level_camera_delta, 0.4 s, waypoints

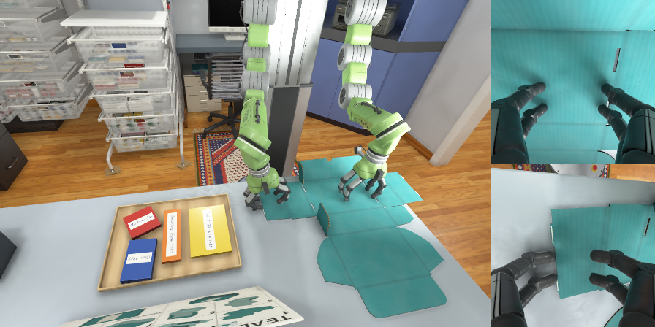R 105 613 521, 28 96 5, 94 -28 18, 45, tips 18 -31 130, 18 30 131, -18 30 131, -18 -31 131. L 409 602 565, 0 100 -2, 98 0 18, 80, tips 18 48 146, 18 -48 146, -18 -48 146, -18 48 147. Base. Camera 1500, 3 65 76, 100 -5 0

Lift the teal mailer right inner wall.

R507496498500500499499t500500500i500500500m500500500r500501500 L500518504502500500497t500499501i500504502m500501500r500496502 B500500500
